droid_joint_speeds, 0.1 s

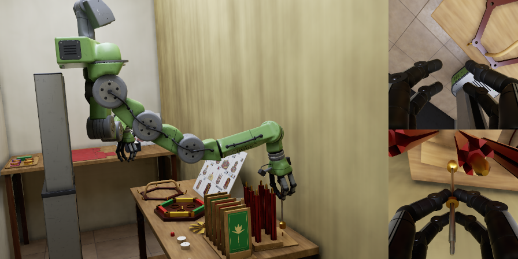R joints 8 42 3 58 149 109 38, 696 -267 170, 22 4 -97, -15 99 0, 1, tips 18 -9 146, 18 8 147, -18 6 146, -18 -6 146. L joints 70 -17 81 43 129 136 -167, 223 592 200, -1 0 -100, 71 -71 0, 30, tips 18 23 147, 18 -23 147, -18 -23 147, -18 23 147. Torso joints 756. Base. Camera -53 -1528 642, 30 94 -14, 95 -31 -6

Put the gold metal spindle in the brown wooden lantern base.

[0.01, 0.01, 0.02, 0.01, -0.03, 0.07, -0.05, 1.00, 0.000, 0.000, 0.000, 0.000, 0.000, 0.000, 0.000, 0.000, 0.000, 0.000, 0.000, 0.000, 0.00, 0.00, 0.00, 0.00, 0.00, 0.00, 0.00, 0.76, 0.000, 0.000, 0.000, 0.000, 0.000, 0.000, 0.000, 0.000, 0.000, 0.000, 0.000, 0.000, 0.000, 0.000, 0.000, 0.00]
